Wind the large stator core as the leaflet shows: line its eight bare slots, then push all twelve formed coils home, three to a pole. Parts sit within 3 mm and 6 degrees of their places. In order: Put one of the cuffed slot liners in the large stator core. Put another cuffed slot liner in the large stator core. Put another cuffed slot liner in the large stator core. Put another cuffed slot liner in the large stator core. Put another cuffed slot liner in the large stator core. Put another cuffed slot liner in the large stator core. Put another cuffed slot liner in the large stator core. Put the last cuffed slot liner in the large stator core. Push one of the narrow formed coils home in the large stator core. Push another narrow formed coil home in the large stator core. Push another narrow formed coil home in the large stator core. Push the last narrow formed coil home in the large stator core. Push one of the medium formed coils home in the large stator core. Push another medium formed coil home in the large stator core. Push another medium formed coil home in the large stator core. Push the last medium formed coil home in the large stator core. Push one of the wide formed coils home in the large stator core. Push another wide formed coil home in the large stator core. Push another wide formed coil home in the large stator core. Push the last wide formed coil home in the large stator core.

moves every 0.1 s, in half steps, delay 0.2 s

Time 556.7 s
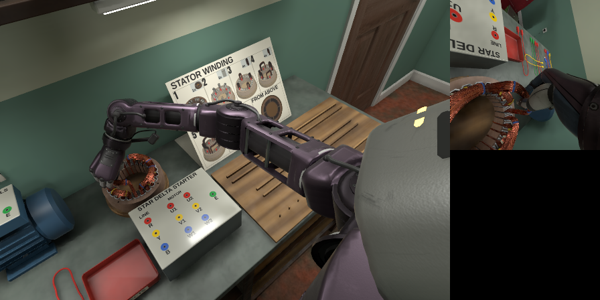C548 R418634349466593514473505404000t513533605i514549605m506537558r492534551l482534546e502591350

R502506497501500503500
R502508497
R502510497
R502510497502500501500
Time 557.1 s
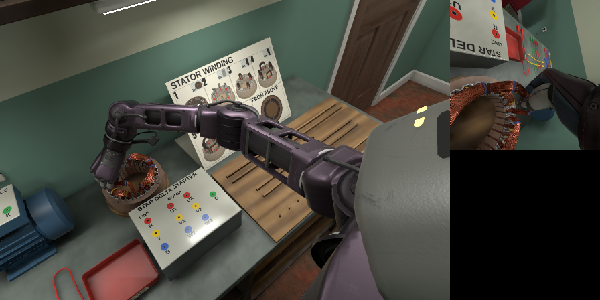C548 R418635349465593515472505404000t513533605i514549605m506537558r492534551l482534546e502592350

R502510497
R501508498
R501508498
hold
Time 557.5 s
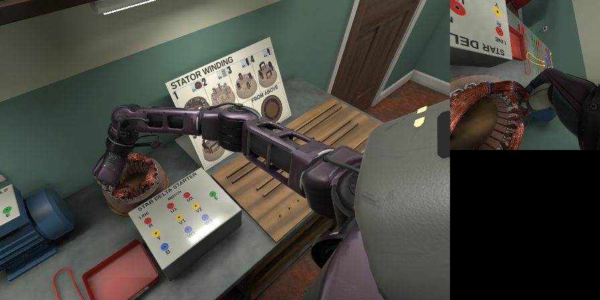C548 R418638349465592515472505404000t513533605i514549605m506537558r492534551l482534546e503593350

R502500497
hold
hold
hold
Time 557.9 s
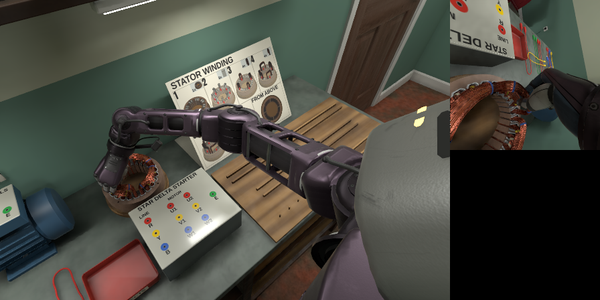C548 R418639349465592515472505404000t513533605i514549605m506537558r492534551l482534546e503594350

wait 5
Rt500503499i500498499
Rt499500500i500499500
Rt500498500i500502500
Rt500496500i500504500
Rt500488499i499511499m500500501r500500501l500500501
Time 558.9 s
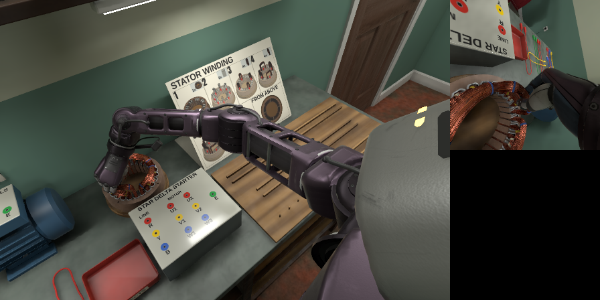C548 R419639349465592515472505404000t513532605i513549605m506537558r492534551l482534546e503594350

Rt500483499i499516500m500500502r500500502l500499502
Rt499484498i499515499m500499503r500500503
Rt500493500i500505500m500500503r500500502l501499502
R499500497t499500500i500498500r500500502l500500501
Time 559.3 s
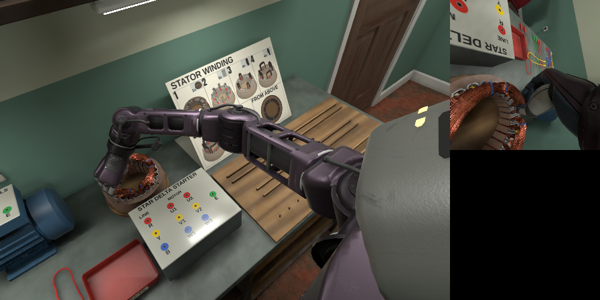C548 R419639349465592515472505404018t513519604i513562605m506537559r492534552l482534548e503594350

Rt500503501i500495501l500500501
Ri500497500l500500501
Rm499500501r500500501
hold
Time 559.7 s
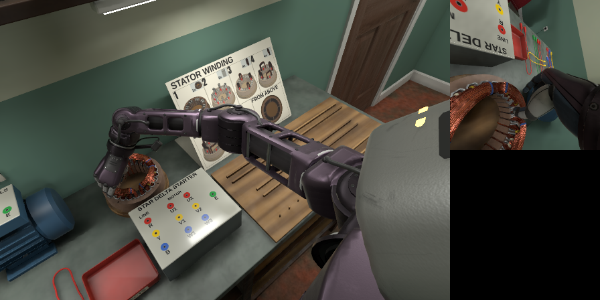C548 R418639349465592515472505404021t512516604i513563606m506537562r492534555l482533549e502594350

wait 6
R505494496
R506490494t500504500i500496500
R507490492t500505499
R507494492t500503500i500497500
Rt500505499i500496499
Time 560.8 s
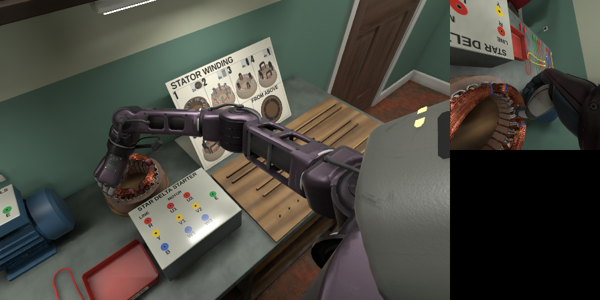C548 R419639348465592515472505404019t513517605i513561605m505537562r492534555l482533550e503594351

Rt500499500i500501500
R499498497t500499500i499500500
Rt500503501i500497501
Rt500504500i500496500
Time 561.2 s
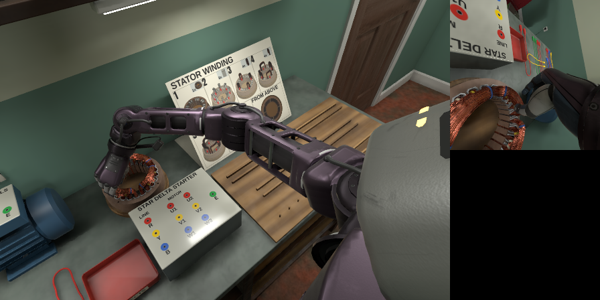C548 R420638348465592515472505404012t513522604i513558605m505537562r492534555l482533550e504594351

Rt500505500i500495500
Rt500506500i500495500
Ri500495500
Rt500505500i500495500
